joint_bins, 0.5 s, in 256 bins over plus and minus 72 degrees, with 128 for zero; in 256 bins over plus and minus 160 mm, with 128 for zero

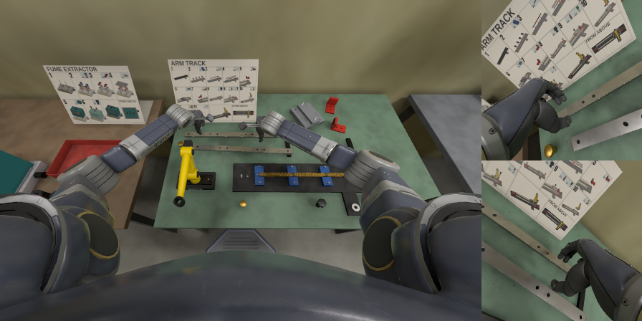R joints 27 52 -88 71 23 -56 56, 586 -90 86, -1 0 -100, 100 4 -1, 47, tips 15 16 124, 24 78 126, 6 78 125, -10 40 66, -21 39 60. L joints 38 54 -87 65 32 -46 41, 624 193 86, 1 -3 -100, -100 1 -1, 32, tips 15 -23 124, 23 -70 125, 6 -70 125, -10 -41 66, -22 -39 60. Torso joints 754. Base. Head 0 62. Camera 99 0 746, 47 0 -88, 0 -100 0

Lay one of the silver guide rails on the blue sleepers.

89 134 141 82 134 142 133 125 128 128 128 128 128 128 128 128 128 128 128 128 128 128 128 131 130 128 106 147 144 103 86 128 128 128 128 128 128 128 128 128 128 128 128 128 128 128 127 128 128 128 128 128
